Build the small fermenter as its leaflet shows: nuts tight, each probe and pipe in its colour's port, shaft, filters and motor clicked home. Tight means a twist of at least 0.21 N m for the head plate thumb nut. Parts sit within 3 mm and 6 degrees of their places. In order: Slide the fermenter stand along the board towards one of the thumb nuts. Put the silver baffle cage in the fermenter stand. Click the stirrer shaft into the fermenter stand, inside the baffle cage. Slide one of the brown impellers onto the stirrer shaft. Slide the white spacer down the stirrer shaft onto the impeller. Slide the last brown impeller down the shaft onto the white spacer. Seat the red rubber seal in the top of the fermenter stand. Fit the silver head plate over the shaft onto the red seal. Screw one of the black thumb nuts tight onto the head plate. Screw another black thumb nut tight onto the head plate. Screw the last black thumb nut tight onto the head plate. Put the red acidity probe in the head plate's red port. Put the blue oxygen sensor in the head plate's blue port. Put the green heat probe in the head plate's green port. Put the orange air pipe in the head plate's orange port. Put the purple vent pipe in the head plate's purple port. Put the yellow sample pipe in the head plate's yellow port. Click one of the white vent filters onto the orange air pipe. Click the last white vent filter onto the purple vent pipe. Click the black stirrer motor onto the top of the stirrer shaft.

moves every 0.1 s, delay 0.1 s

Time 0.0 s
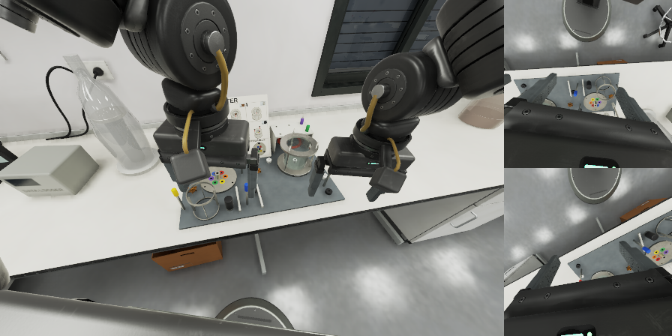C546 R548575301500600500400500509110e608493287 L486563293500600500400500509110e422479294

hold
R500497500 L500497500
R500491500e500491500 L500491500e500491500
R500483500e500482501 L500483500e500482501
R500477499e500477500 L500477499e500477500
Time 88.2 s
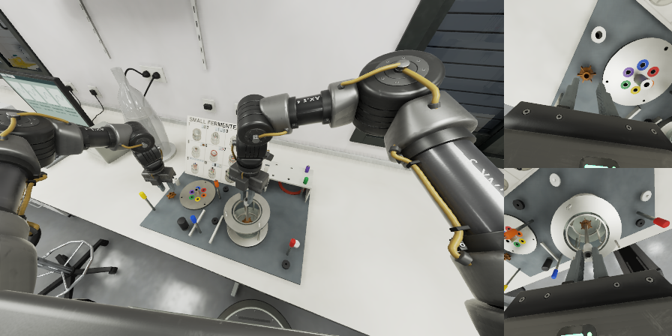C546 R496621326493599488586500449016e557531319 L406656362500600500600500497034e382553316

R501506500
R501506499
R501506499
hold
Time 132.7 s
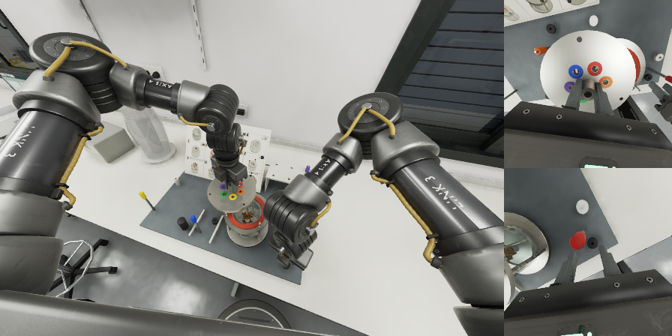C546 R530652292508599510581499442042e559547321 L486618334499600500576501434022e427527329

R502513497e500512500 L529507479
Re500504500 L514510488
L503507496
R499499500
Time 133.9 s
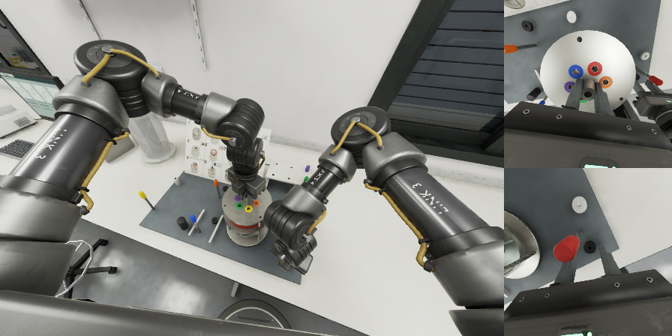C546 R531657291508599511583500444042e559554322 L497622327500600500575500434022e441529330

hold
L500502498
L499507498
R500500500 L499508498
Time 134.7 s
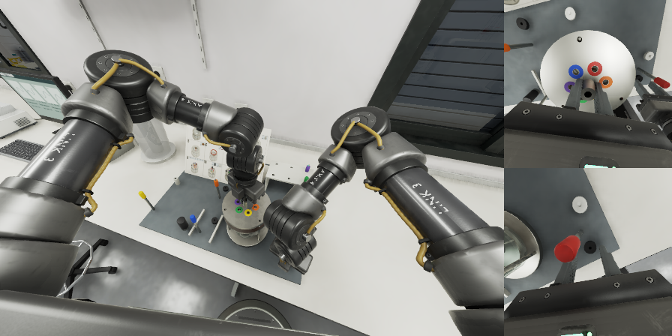C546 R531657291508599511583500444042e559554322 L496627326500600500575500434022e441533331

L500499499
hold
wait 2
R501509499 L500504500
R501517498 L501510500
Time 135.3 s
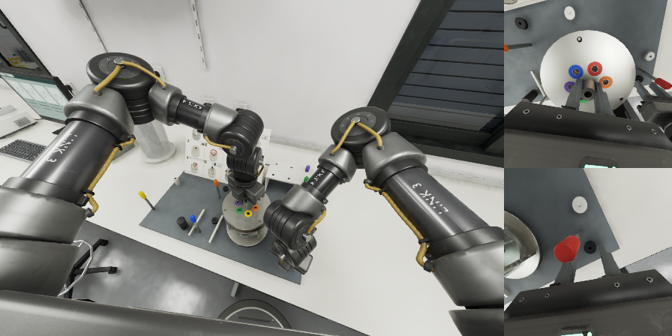C546 R531657291508599511583500444042e559554322 L496628326500600500575500434022e441534331

R501519498 L501511500
R501516499 L500508500
R501514499
R501512499501500500500
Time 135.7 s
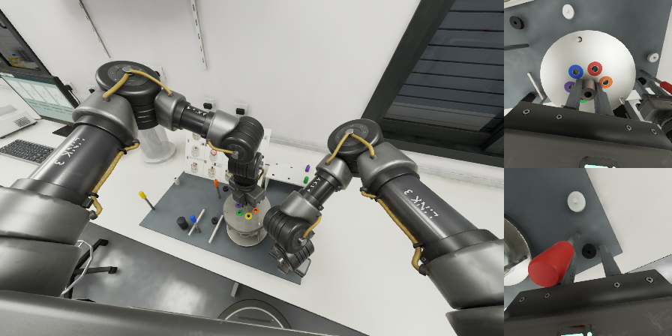C546 R531664291508599511583500444042e559562321 L496633326500600500575500434022e442538332

R501507499 L500499500500500500500
hold
hold
R500500500500500500460 L500501500500500500518
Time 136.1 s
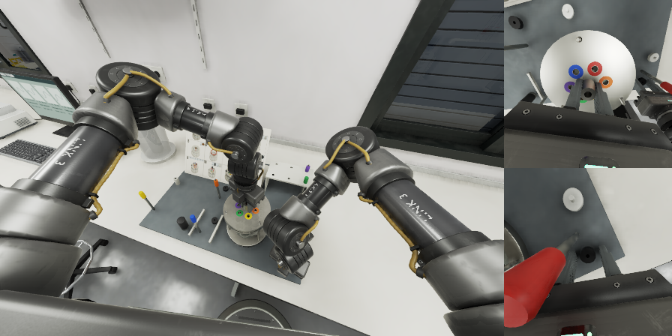C546 R531668291508599512583500444042e559565321 L496633327500600500575500434022e442538332

R500500500500500500460
R500500500500500500460
R500500500500500500469
hold
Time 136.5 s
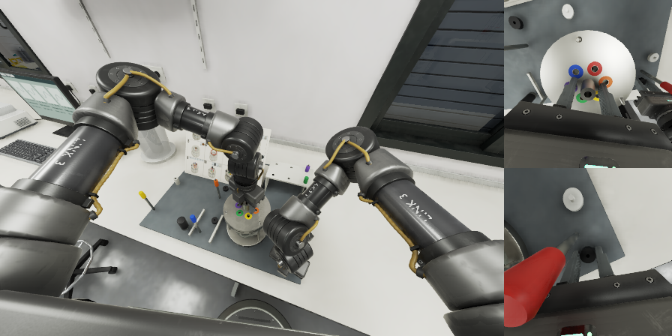C546 R531668291508599512583500444027e559565321 L496633327500600500575500434040e442538332

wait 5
R500497500
R500488500
R500477500
R500471500
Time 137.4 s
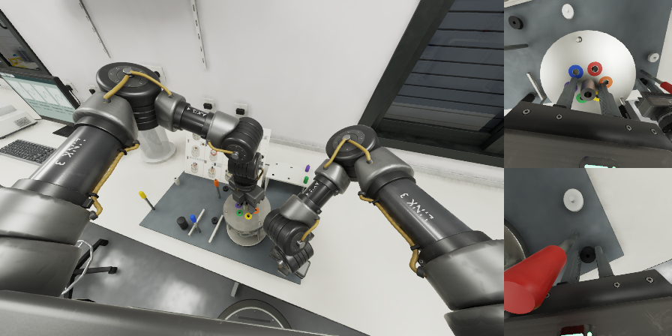C546 R531665291508599512583500444027e559564322 L496633327500600500575500434040e442538332

R500472500
R500483500
hold
hold
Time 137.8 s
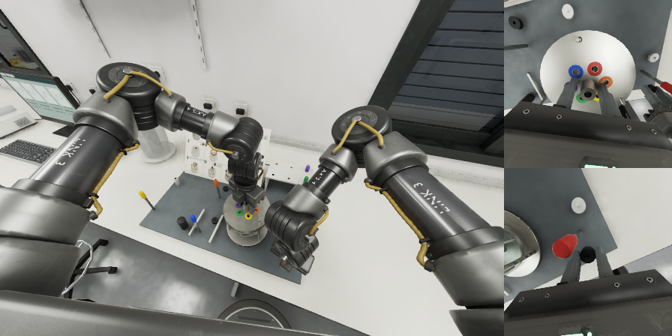C546 R531655291507599512583500444027e559553322 L496633327500600500575500434040e442538333

hold
hold
R500492500500496500500 L500491500
R500483500500492500500 L500480500
R500472500500488500500 L498468501e495473495
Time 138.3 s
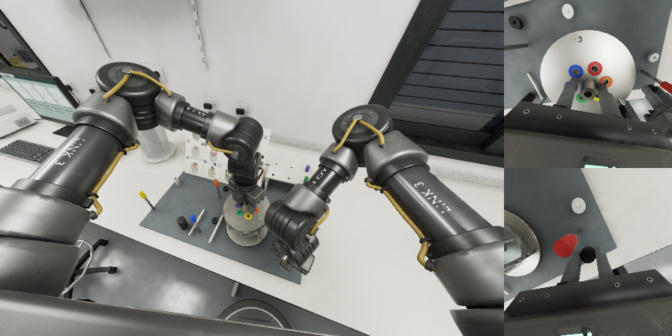C546 R531654291507599512584500446027e559552322 L496632327500600500575500434040e441537332

R500465499500485500500 L493463502
R500461499500483500500e505458495 L479468508
R499461500500482499500e505455493 L464479515500500500505
R496464502499482499500e498440485 L455488521
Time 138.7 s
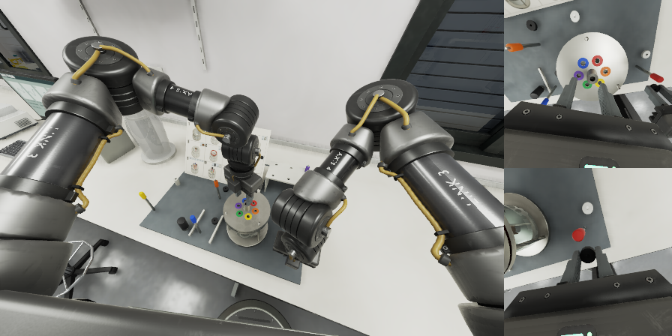C546 R531641291504599514594501465027e560539321 L492619328500600500575500434040e435527330

R493468505499482500500e488426474 L452494523e459486490
R489473508500482500500e493440475 L452497522e462485489
R487478509500482500500e506468486 L455497519500500500497
R484484514499482501500e512486493 L457498518
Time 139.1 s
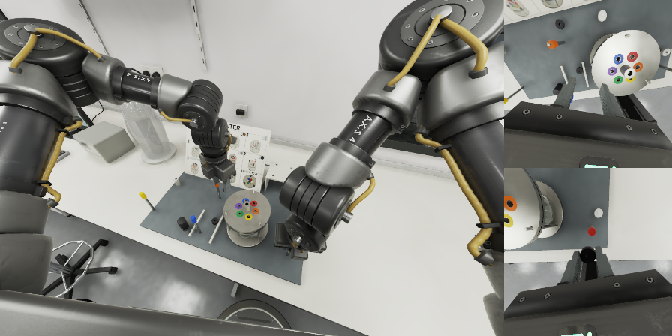C546 R529627293502599514600500491027e558513312 L473616337500600500575500434045e418522326

R481489520500482501500e509494498 L459499518
R477495523500482500500 L467500515
R474499523500483500500 L477500510
R471502523500483500500 L488500505
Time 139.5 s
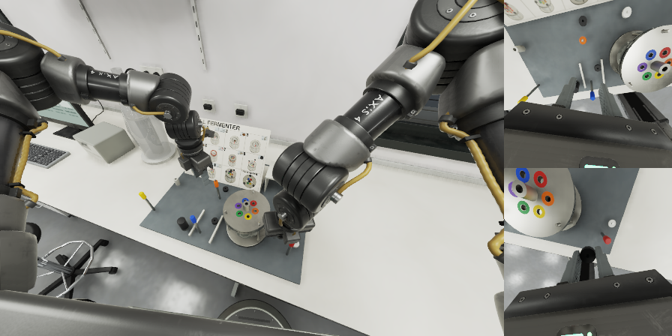C546 R520622300498599514598500518027e560510311 L455615344500600500575500434042e403522321

R472503523501483501500 L497499501
R479503519501487501500
R486503514500491500500
R493502508500495500500
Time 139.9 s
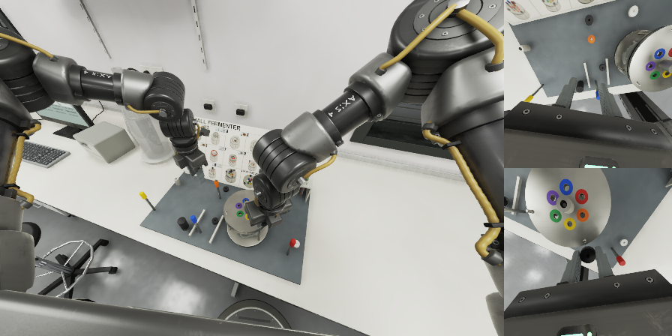C546 R509623309494599513592500540027e558514313 L453615345500600500575500434042e402522321

hold
hold
L500500499
hold
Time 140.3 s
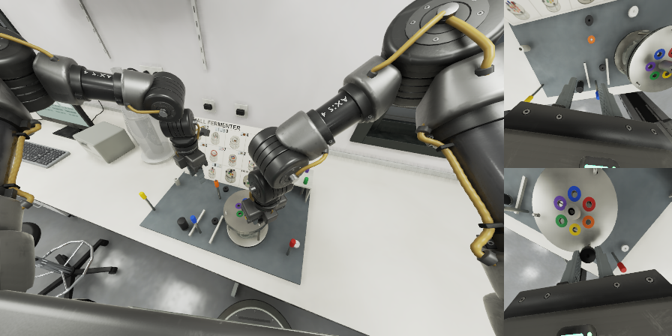C546 R507624311494599512590500544027e558515313 L453615345500600500575500434042e402522320

hold
hold
R499505501
R500510501
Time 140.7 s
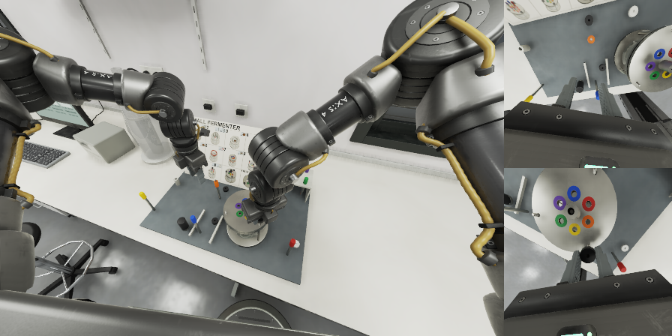C546 R507624311494599512590500544027e558515313 L453615345500600500575500434042e402522320

R500511501
R500510500
R499509500
R499507500e496504501
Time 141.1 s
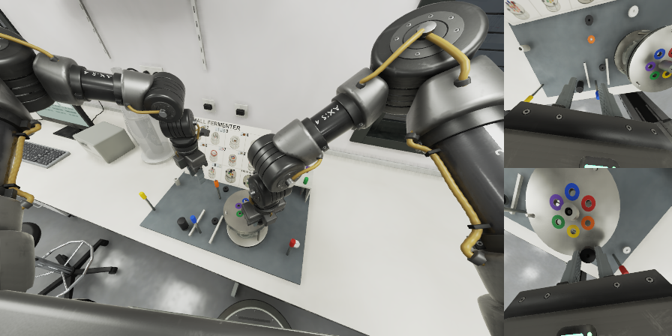C546 R507629312494599512590500544027e557519315 L453615345500600500575500434042e402522320

R500504500e496500499
Re498499499
hold
hold
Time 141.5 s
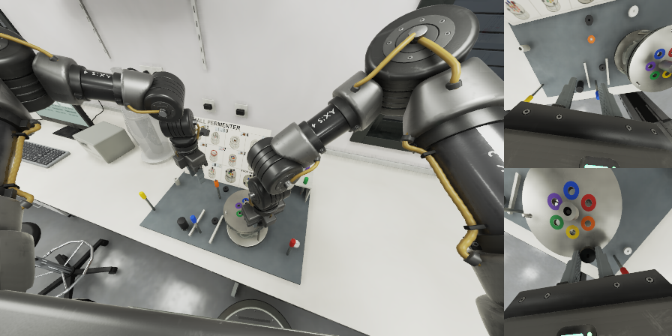C546 R507630312494599512590500544027e555519315 L453615345500600500575500434042e402522320

hold
R500503499
R500506499
R500505499
R500502499500500500514
